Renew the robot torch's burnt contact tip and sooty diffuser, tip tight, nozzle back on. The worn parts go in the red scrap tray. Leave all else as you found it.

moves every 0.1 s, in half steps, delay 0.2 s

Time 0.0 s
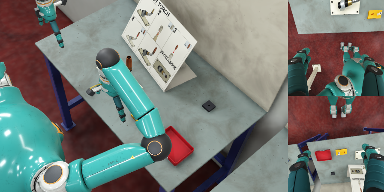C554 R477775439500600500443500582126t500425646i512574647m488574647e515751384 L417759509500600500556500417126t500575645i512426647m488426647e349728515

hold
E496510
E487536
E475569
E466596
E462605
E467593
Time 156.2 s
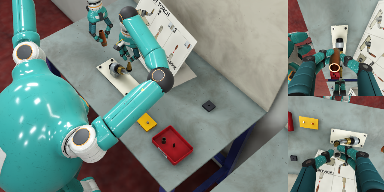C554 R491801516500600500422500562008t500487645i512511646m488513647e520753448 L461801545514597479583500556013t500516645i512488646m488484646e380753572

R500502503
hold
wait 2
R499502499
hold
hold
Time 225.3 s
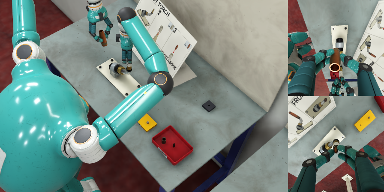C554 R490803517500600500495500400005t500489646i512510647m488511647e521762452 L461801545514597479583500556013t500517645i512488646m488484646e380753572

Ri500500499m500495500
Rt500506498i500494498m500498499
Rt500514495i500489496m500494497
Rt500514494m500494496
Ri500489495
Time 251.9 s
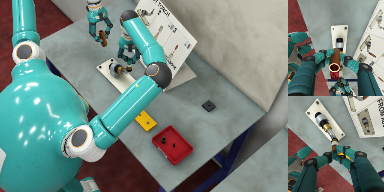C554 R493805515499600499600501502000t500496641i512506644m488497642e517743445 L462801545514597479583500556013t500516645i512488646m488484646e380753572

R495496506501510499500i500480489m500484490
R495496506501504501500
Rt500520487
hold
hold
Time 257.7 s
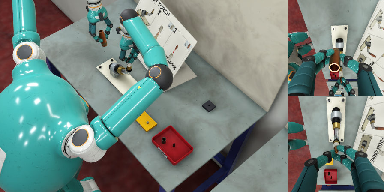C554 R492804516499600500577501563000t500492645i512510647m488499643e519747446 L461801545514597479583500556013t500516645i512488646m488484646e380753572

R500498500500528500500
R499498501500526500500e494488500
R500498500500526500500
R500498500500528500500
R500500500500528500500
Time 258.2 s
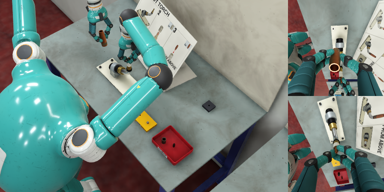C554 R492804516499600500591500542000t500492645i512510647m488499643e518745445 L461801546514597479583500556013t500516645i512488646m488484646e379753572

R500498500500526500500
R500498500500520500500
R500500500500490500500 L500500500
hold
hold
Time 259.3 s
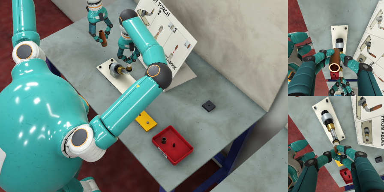C554 R492804516500600501596500528000t500493644i512509647m488498642e518744445 L461802545514597479583500556013t500516645i512488646m488484646e379753572

R500498500500514500500
R499500501499514501500
R499500501499514501500
R499500501500514500500
R499500501500514500500
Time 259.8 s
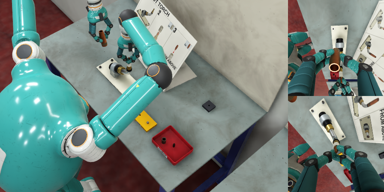C554 R491804516499600500599501516000t500493644i512510647m488497642e517744445 L461802545514597479583500556013t500516645i512488646m488484646e379753572

R499500501500514500500
R499500501500514500500
R500500503500514500500
hold
hold
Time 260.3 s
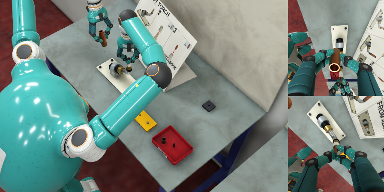C554 R491804515500600501600500504000t500494644i512509647m488497642e517743445 L461802545514597479583500556013t500516645i512488646m488484646e379753572

R500500500500500500500
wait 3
Rt500524485i500475487m500489493
Rt500511495i500489496m500495498
Rt500499500i500501500m500501500
Rt500498500i500502500m500502500
Rt500497499i500503499m500502499
Rt500497500i500503500m500503500
Rt500493500i500507499m500512502
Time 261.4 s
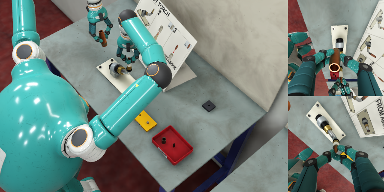C554 R491804515500600501600500502000t500491645i512512647m488499642e517743445 L461802545514597479583500556013t500516645i512488646m488484646e379753572

Rt500493501i500505500m500514504
Ri500503500m500513503
Rm500508502
Rt500498500i500499500m500505501
R501500501500490500500i500499500m500503501
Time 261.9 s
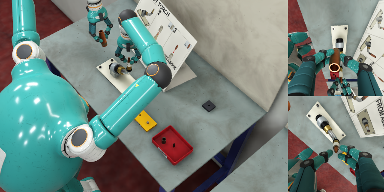C554 R491804515500600501600500502015t500483645i512518647m488514646e517743445 L461802545514597479583500556013t500516645i512488646m488484646e379753572

R501500501500476500500t500499500
R501500501499458501500
R501500501500442500500
R503500503500434500500
R501498501500432500500e503510503
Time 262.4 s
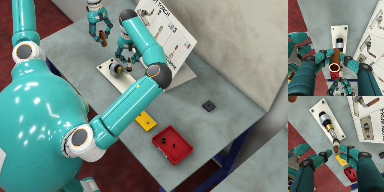C554 R492804516499600500595500530017t500482645i512517647m488516646e518746446 L461802545514597479583500556013t500516645i512488646m488484646e379753572

R503500503500432500500
R504500501501432499500
R504500501500434500500
R503500503500434500500
R501500501500444500500e500506503
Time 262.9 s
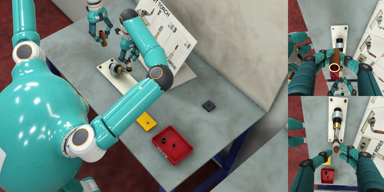C554 R492804516500600500560500580017t500482645i512517647m488516647e520750446 L461801545514597479583500556013t500516645i512488646m488484646e379753572

R500500500500458500500 Le500498500
R500500500500476500500
hold
hold
hold
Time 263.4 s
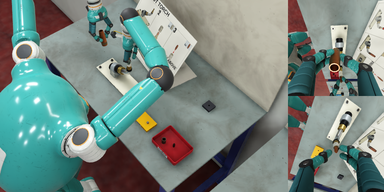C554 R492804517499600500530500595017t500482645i512517647m488516647e520750447 L461802545514597479583500556013t500516645i512488646m488484646e379753572

R500496500t500502500i500497500m500498500
R499496501i500498499
Rt500509497i500493498m500493498
Rt500504500i500495500m500495500
Rt500503501i500497501
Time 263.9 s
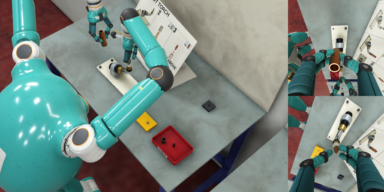C554 R492803517499600500531500595012t500485645i512514646m488514646e519750447 L461802545514597479583500556013t500516645i512488646m488484646e379753572

Rt500501502i500497501m500497501
Rt500503501i500496500m500496500
Rt500505500i500495500m500495500
Rt500501500i500500499m500495500
Rt500506497i500495498m500497499
Rt500514493i500489495m500492496
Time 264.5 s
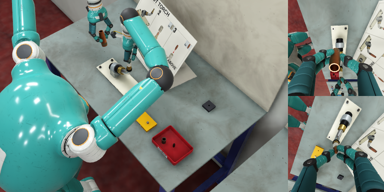C554 R492803517499600500531500595002t500489646i512510647m488507647e519750447 L461802545514597479583500556013t500516645i512488646m488484646e379753572

Rt500520489i500483492m500488493
Rt500520489i500483492m500489494
Ri500482492
Rt500522487i500479490m500491495
R501498501500510500500t500529481i500474486m500486491
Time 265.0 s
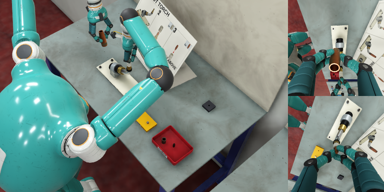C554 R492804517499600500531500595000t500492645i512509646m488499643e519750447 L461802545514597479583500556013t500516645i512488646m488484646e379753572

R500498500500524500500i500473486m500485491
R500498500500538500500i500473485
R500498500500550500500t500529481
R500498500500560500500
R500498500500566500500
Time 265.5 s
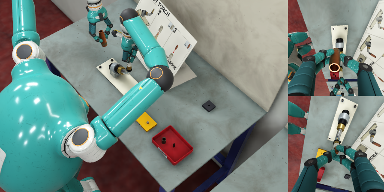C554 R492804516499600500554501584000t500493644i512509646m488496641e519749446 L461802545514597479583500556013t500516645i512488646m488484646e379753572

R500498500500568500500
R500498500500568500500
R501498499499564499500
R501498499499556499500e491482497
R504498498499534499500
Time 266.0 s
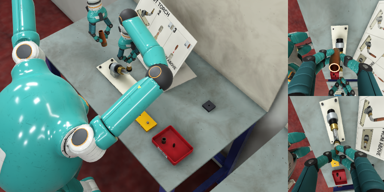C554 R491804516499600500592501540000t500493644i512508646m488497642e518747446 L461802546514597479583500556013t500516645i512488646m488484646e379753572

hold
hold
R501500499500500500500
hold
hold
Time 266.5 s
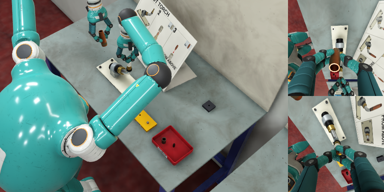C554 R490804517499600501596500527000t500494644i512507646m488497642e517745446 L461802546514597479583500556013t500516645i512488646m488484646e379753572

hold
R500500500500500500500
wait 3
Rt500528481i500475486
Rt500523485i500479489m500491494
Rt500506495i500495496m500506501
Rt500487501i500511500m500521504
Rt500481502i500516501m500522505
Rt500480502i500517501m500520504
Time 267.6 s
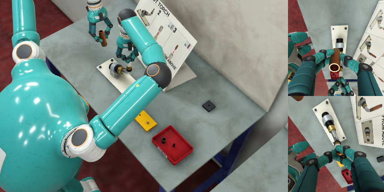C554 R490804517499600501596500527000t500494643i512508646m488500642e517745446 L461802545514597479583500556013t500516645i512488646m488484646e379753572

Rt500489502i500512501m500511502
Ri500504500
Rt500501500 Lt500470483i500522489
Rt500501500i500499500
hold
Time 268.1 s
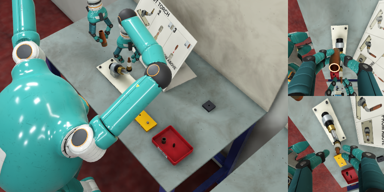C554 R490804517499600501596501527030t500476646i512524646m488522647e517745446 L461802545514597479583500556013t500516645i512488646m488484646e379753572

Ri500499500
hold
Rm500501500
R501490499499502499500t500497500i500503500m500504500
R506474497t500499500i500501500m500501500
R507462496499498499500t500493500i500507500m500508500
R507458496499494499500t500497500i500502500m500503500
R508460486499490499500t500492500i500508500m500508500
R510462469500484500500t500493500i500506500m500506500
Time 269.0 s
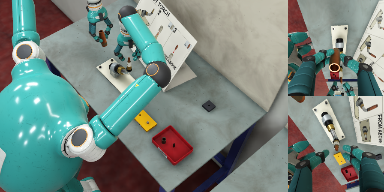C554 R492798516500600500596500527038t500472646i512527647m488527647e516742445 L461802545514597479583500556013t500516645i512488646m488484646e379753572

R516466457500480500500t500492500i500508500m500508500
R520470450500476500500t500492500i500508500m500508500
R521478448499474501500t500494500i500507500m500507500e523490453
R521482448499472501500t500493500i500507500m500507500
R521486448499470501500t500494500i500507500m500507500
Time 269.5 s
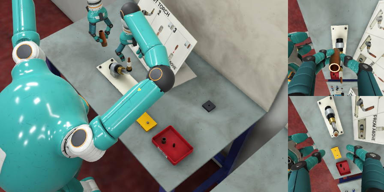C554 R495789506501600500590499544058t500461646i512537647m488537647e521739435 L461802545514597479583500556013t500516645i512488646m488484646e379753572

R521488446499470499500t500491500i500507500m500506500
R521488443499468499500i500508500m500507500
R521486443500468500500t500490500m500506500
R521488443499470501500t500494500i500508500m500508500
R522490441499470501500t500490500i500508500m500509500
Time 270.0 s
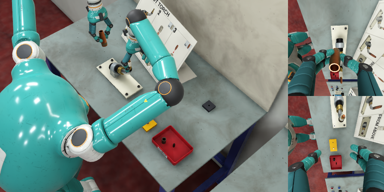C554 R501785492501600500574500567078t500451646i512547647m488546647e527740421 L461802545514597479583500556013t500516645i512488646m488484646e379753572

R522492441499470501500t500495500i500508500m500508500e512504443
R521492443500470500500t500491500i500508500m500508500
R520494444499472499500t500496500i500506500
R520494447499474499500t500490500i500508500m500508500
R520496450499476501500t500496499m500506499
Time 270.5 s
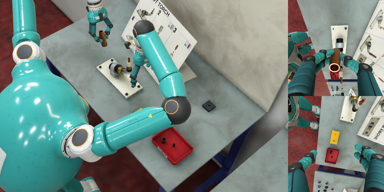C554 R506782476500600500552500585101t500439646i512558647m488558647e531742406 L461802545514597479583500556013t500516645i512488646m488484646e379753572

R518498454499478501500t500493500i500508500m500509500
R516500460500482500500m500506500
R513500463499484499500t500493500i500509500m500509500
R508498474497488500500t500494500
hold
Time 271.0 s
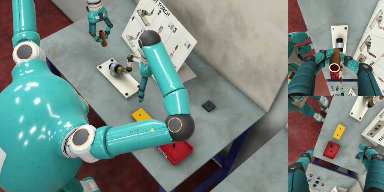C554 R511782464500600500534500594121t500430646i512569647m488569647e533745394 L461802545514597479583500556013t500516645i512488646m488484646e379753572

R501500499500500500500
hold
hold
L504494496
L510486490501500501500
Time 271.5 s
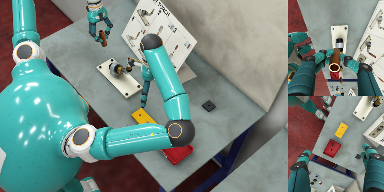C554 R512782461501600499531500595126t500425646i512574647m488574647e533745393 L461802546514597479583500556013t500516645i512488646m488484646e380753572

L514478485503500503500
L519476482504500504500
L521474481504500504500
L525474479504500504500
L526474478504500504500
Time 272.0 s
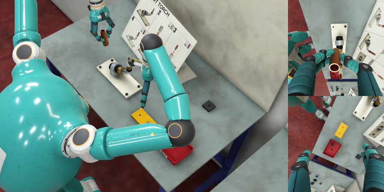C554 R512782461501600499531501595126t500425646i512574647m488574647e533745393 L465797542512598481583501556013t500516645i512488646m488484646e386751572

L526476475504500504500
L527478471504500504500e544476492
L529482469504500504500
L533484471504500504500
L535488472506500505500
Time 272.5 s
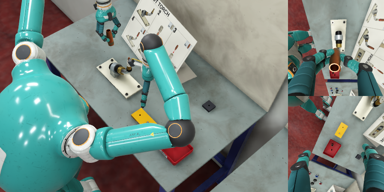C554 R512781461501600499531500595126t500425646i512574647m488574647e532744393 L472791536508599485582502557013t500516645i512488646m488484646e399745570

L536488471507500504500
L537492469509500505500
L537494469507500507500
L537494469507500507500e557480471
L534496469506500505500
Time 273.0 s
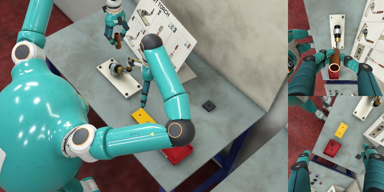C554 R512782461501600499531501595126t500425646i512574647m488574647e533745393 L481788528503600492582502557013t500516645i512488646m488484646e414741565

L529496469506500505500
L523500472504500504500
L519504477504500501500
L515510481
L511514483
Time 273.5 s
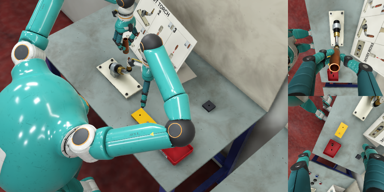C554 R512782461501600499531500595126t500425646i512574647m488574647e533745393 L489788520498600497582504557013t500516645i512488646m488484646e426738558

L505512489
L503506494
hold
L500500500499500501500
hold
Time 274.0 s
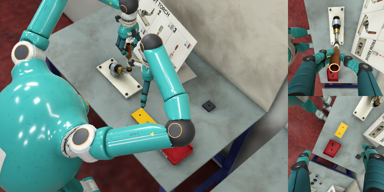C554 R512782461501600499531500595126t500425646i512574647m488574647e533745393 L491790517498600498582503557013t500516645i512488646m488484646e428738557

hold
L500502500
L499506501
L500508503
L501510501
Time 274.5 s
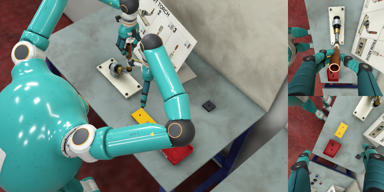C554 R512782461501600499531500595126t500425646i512574647m488574647e533745393 L491791517497600497582504557013t500516645i512488646m488484646e428739558

L500510500
L499510499
L499510501
L500510500
L500510500
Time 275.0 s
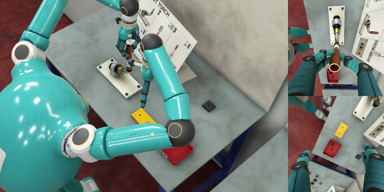C554 R512782461501600499531500595126t500425646i512574647m488574647e533745393 L491793517497600497582504557013t500516645i512488646m488484646e428740558

L499510499
L499512499
L500510500
hold
hold
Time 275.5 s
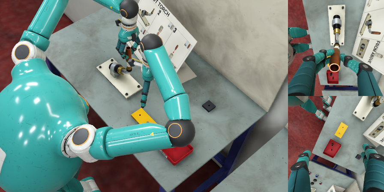C554 R512782461501600499531500595126t500425646i512574647m488574647e533745393 L491797517497600497582504557013t500516645i512488646m488484646e428741559

hold
hold
L501500501
L504502501
L504504501
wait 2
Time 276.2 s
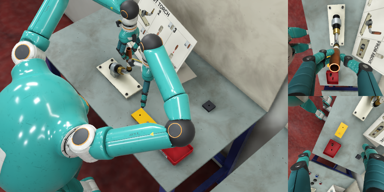C554 R512782461501600499531500595126t500425646i512574647m488574647e533745393 L491797517497600497582504557013t500516645i512488646m488484646e429742559

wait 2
L497500500
L497502500
hold
L500502500
L500504500
L500504500
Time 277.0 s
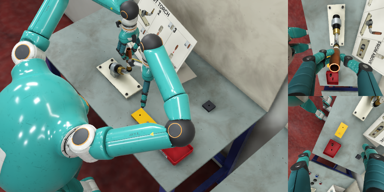C554 R512782461501600499531500595126t500425646i512574647m488574647e533745393 L491798517497600497582504557013t500516645i512488646m488484646e429742559

L500506500
L500506500
L500508500
L500508500
L500510500
